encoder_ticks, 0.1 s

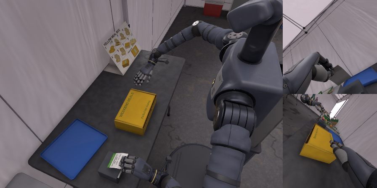R joints 70 55 -107 74 -22 41 77, 532 -264 863, 7 25 -97, 28 92 26, 30, tips 56 104 74, 27 144 97, 5 153 102, -17 145 97, -40 123 85. L joints 1 68 -66 107 87 75 -37, 430 335 931, 92 -3 -39, -39 2 -92, 0, tips 15 -42 124, 21 -52 125, 5 -52 125, -12 -47 120, -28 -49 109. Torso joints 779. Base. Camera 218 621 1759, 25 -63 -73, -94 -34 -3
2846,2677,825,2887,1801,2518,2923,30,56,104,74,27,144,97,5,153,102,-17,145,97,-40,123,85,2061,2823,1302,3260,3043,2907,1631,0,15,-42,124,21,-52,125,5,-52,125,-12,-47,120,-28,-49,109,779,0,0,2048

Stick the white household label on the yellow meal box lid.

2846,2677,825,2887,1802,2518,2922,30,56,103,74,26,144,96,5,153,102,-17,145,97,-40,123,85,2061,2827,1304,3271,3046,2905,1625,0,17,-59,116,20,-44,122,5,-46,122,-12,-47,121,-28,-49,109,779,0,0,2048
